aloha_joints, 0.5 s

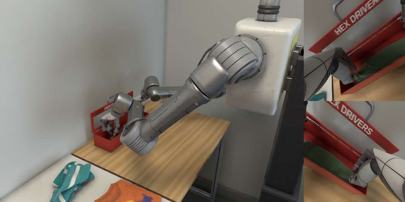R joints 30 19 -42 83 11 -70 48, 675 -132 869, -10 0 -100, 100 1 -10, 10, tips 15 32 134, 16 69 135, 7 47 80, -11 43 71. L joints 37 22 -56 82 15 -69 62, 674 92 869, -10 0 -100, -100 0 10, 0, tips 17 -41 133, 17 -64 134, 7 -47 75, -11 -44 67. Torso joints 892. Base. Camera -85 913 1570, 49 -77 -42, -84 -54 1
[0.642, 0.390, -0.973, 1.435, 0.265, -1.196, 1.077, 0.00, 0.017, -0.041, 0.133, 0.017, -0.064, 0.134, 0.007, -0.047, 0.075, -0.011, -0.044, 0.067, 0.527, 0.333, -0.737, 1.440, 0.195, -1.218, 0.840, 0.09, 0.015, 0.032, 0.134, 0.016, 0.069, 0.135, 0.007, 0.047, 0.080, -0.011, 0.043, 0.071, 0.892, 0.000, 0.000, 0.000]

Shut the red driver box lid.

[0.542, 0.513, -0.952, 1.810, 0.090, -1.340, 1.156, 0.08, 0.016, -0.032, 0.134, 0.016, -0.069, 0.135, 0.007, -0.047, 0.080, -0.011, -0.044, 0.071, 0.410, 0.368, -0.743, 1.770, -0.068, -1.283, 0.930, 0.10, 0.015, 0.032, 0.134, 0.016, 0.070, 0.135, 0.007, 0.047, 0.080, -0.011, 0.043, 0.071, 0.891, 0.000, 0.000, 0.000]
